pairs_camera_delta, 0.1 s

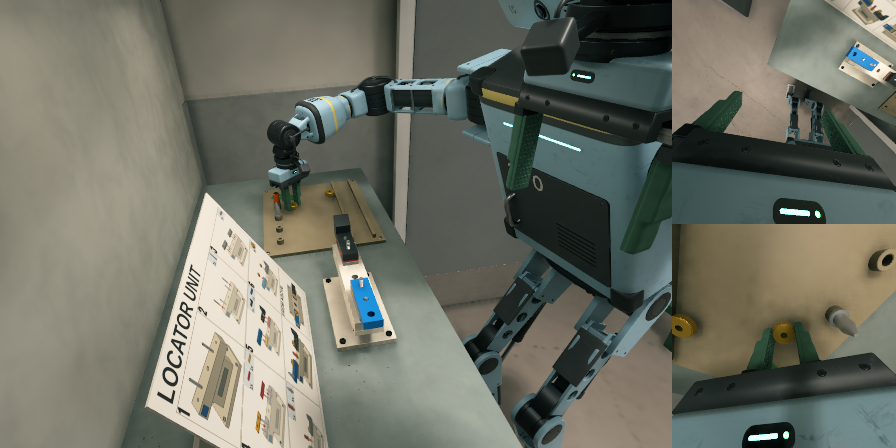R -128 -60 1147, 5 86 51, -62 43 -66, 29. L 203 -19 338, 6 86 51, -36 -46 81, 110. Base. Camera 1407, -5 -86 -51

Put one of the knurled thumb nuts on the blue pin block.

R: position x=+0 y=-7 z=-6 grip=-28 | base forward=+0 left=+0 turn_left=+0.0
